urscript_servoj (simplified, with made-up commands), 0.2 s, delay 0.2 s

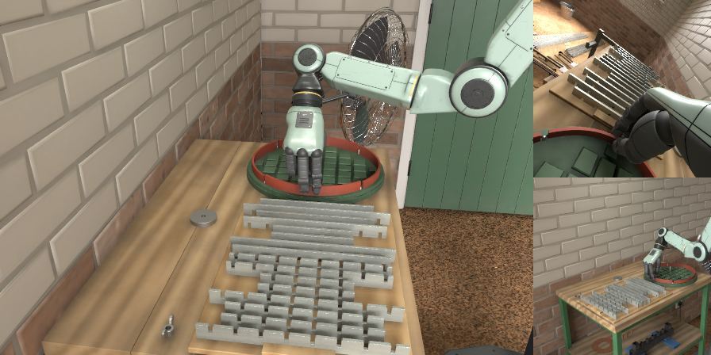R joints 34 20 79 36 -105 -94, 533 -168 38, -3 -1 -100, 36 93 -2, 0, tips 19 47 148, 31 63 150, 8 65 149, -13 51 68. Torso joints 768. Base. Camera 776 733 514, -14 -88 -44, -99 16 -1
servoj([0.5863, 0.3539, 1.3707, 0.6328, -1.8388, -1.6401])
rq_move(255)
set_thumb([0.019, 0.047, 0.148])
set_index([0.031, 0.063, 0.150])
set_middle([0.008, 0.065, 0.149])
set_ring([-0.013, 0.051, 0.068])
set_torso([0.768])
set_base([0.000, 0.000, 0.0000])

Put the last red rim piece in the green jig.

servoj([0.5858, 0.3529, 1.3613, 0.6307, -1.8291, -1.6463])
rq_move(254)
set_thumb([0.021, 0.064, 0.142])
set_index([0.029, 0.054, 0.147])
set_middle([0.008, 0.057, 0.146])
set_base([0.000, 0.000, -0.0001])
